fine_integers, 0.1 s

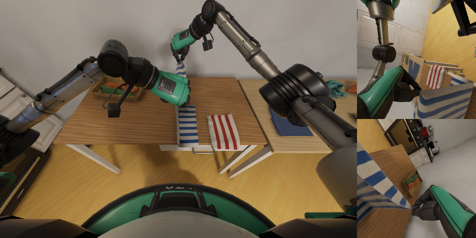R 646 -7 1156, 41 0 -91, -1 100 0, 0, tips 13 40 126, 16 53 126, 6 45 63, -10 43 56, -22 42 51. L 363 -8 1150, 50 -23 -84, 42 91 0, 0, tips 8 -44 124, 18 -47 124, 6 -45 63, -10 -43 56, -22 -42 51. Base. Head 0 52. Camera 82 0 1437, 60 0 -80, 0 -100 0
64643,-745,115579,-61,27222,55,0,1310,4008,12574,1636,5310,12606,631,4483,6254,-990,4273,5561,-2178,4199,5105,36296,-839,115043,5563,25077,-1685,0,811,-4386,12389,1822,-4749,12450,623,-4490,6265,-1006,-4317,5575,-2190,-4182,5066,0,0,0,-11,9063

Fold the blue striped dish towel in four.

64644,899,114113,-72,27120,21,32,1679,6325,11735,2081,3065,11626,632,4485,6244,-1017,4210,5593,-2118,4126,5136,36309,777,113581,5667,25247,-1660,0,1679,-6208,11728,1956,-3220,11708,625,-4490,6259,-998,-4274,5575,-2153,-4182,5059,-3,-1,0,4,9052
